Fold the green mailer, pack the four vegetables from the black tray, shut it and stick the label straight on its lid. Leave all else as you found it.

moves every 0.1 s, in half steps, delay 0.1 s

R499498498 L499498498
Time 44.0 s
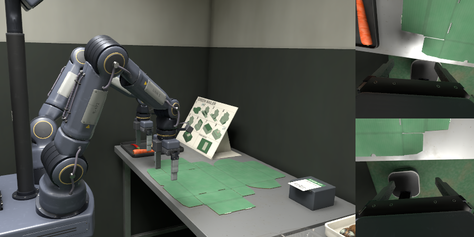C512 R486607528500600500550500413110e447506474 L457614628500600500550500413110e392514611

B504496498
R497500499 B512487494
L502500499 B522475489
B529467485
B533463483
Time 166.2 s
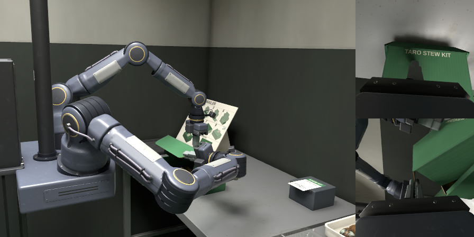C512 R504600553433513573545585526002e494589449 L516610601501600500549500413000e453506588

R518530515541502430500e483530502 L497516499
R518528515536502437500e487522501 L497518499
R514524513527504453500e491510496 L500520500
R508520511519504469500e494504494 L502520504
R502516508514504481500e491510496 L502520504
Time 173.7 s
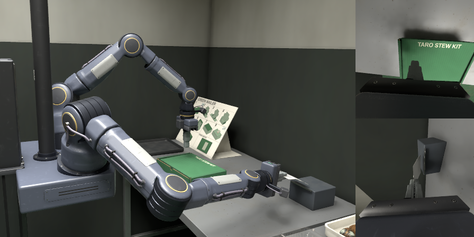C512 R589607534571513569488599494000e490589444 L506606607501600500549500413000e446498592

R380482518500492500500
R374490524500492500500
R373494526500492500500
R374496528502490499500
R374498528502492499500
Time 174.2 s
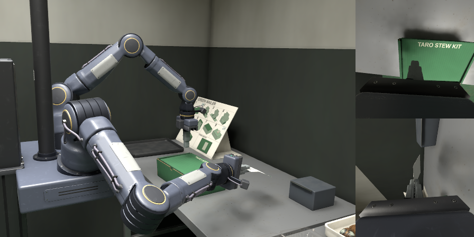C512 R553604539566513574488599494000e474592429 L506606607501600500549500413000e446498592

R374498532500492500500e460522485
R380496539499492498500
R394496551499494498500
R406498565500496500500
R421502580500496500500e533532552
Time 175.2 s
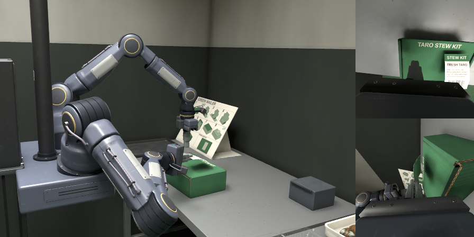C512 R507605575562513578489599493000e486603453 L506606607501600500549500413000e446498592

R470520549e540492565
R484528525e526490538
R494532510e521484518
R499530503e521480514
R498520501e516482509
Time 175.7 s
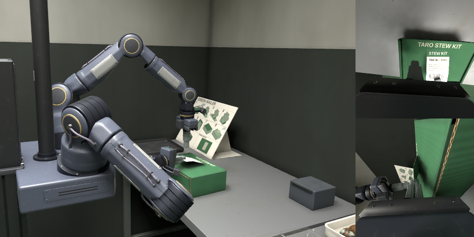C512 R503613582562513578489599493000e494600464 L506606607501600500549500413000e446498592

R498510501e513486507
R498504501e509490504
hold
hold
hold
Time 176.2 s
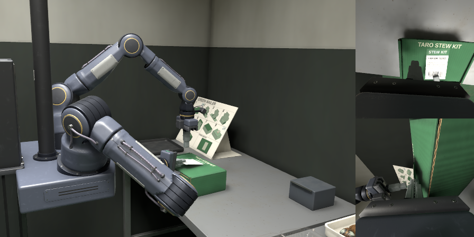C512 R503614582561513578489599493000e496598465 L506606607501600500549500413000e446498592

hold
hold
R499498498
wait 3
R498500501500502500500e505498509 L521508475500498500500
R499502503500504500500e510494518 L543520449500496500500
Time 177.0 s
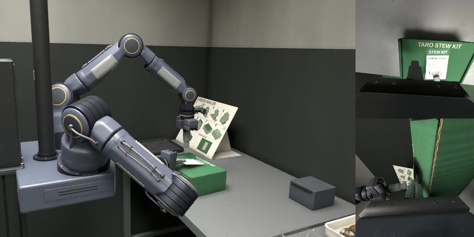C512 R503614582562513578488599493000e496598464 L506606607501600500549500413000e446498592

R499504503500506500500e510494522 L552524437500496500500
R497502504500506500500e509496520 L547524440500496500500
Re505498513 L534532454
L520536473500498500500
L507528492
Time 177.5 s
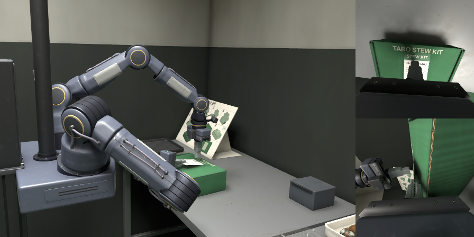C512 R503615583565513575488599493000e498597469 L519616592500600500552500415000e456510583

L499518498
L498512501
L498510501
L498508501
L497504499
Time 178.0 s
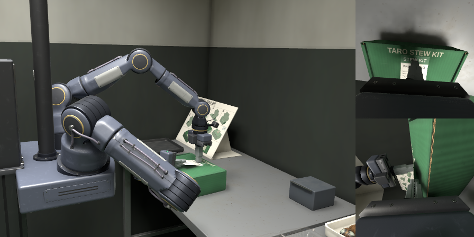C512 R503615583565513575488599493000e498597469 L519619592500600500552500415000e457512583

L485490493
L471476484
L462482477
L460502476
L472512486
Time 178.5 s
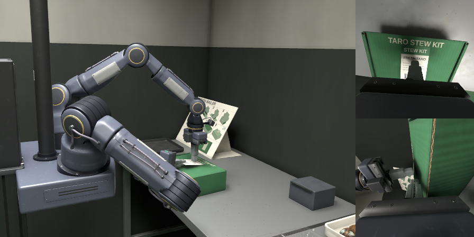C512 R503615583565513575488599493000e498597469 L512617587500600500552500415000e454506580

L489512497
L493516499
R501494502502500499514 L493518499
R504490503503500496509 L495518498
R504488503
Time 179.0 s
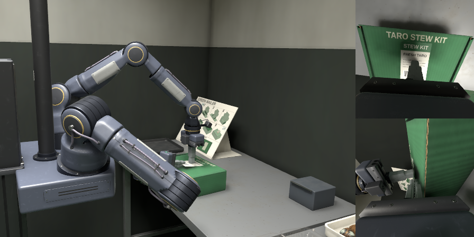C512 R503617583564515575486599492000e498597468 L512618587501600500552500415000e454506580

hold
L493514499
hold
R496498497
R492496481e510482492
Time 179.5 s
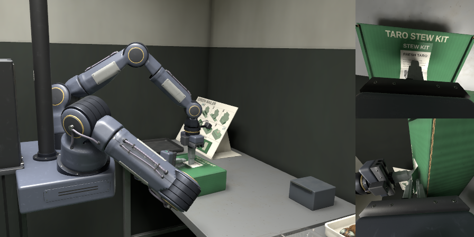C512 R504615583564513575488599493009e498597469 L511619587500600500552500415000e454506580

R491494462e517464481
R506492444e510460456
R527492437
R540488428
R546482422500500500540 L496504502
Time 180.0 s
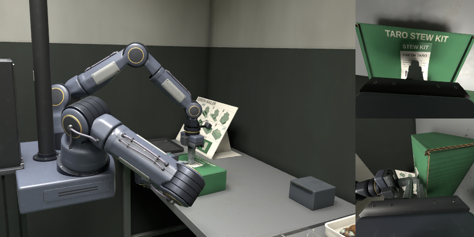C512 R507614570565513575488599493008e500588459 L511619587500600500552500415000e454507580

R555474413500500500540 L490488499
R561466412500500500540 L484472495
R561462412500500500540 L475470488
R564460408500500500540 L467482482e483472482
R565460407500500500529 L467502482
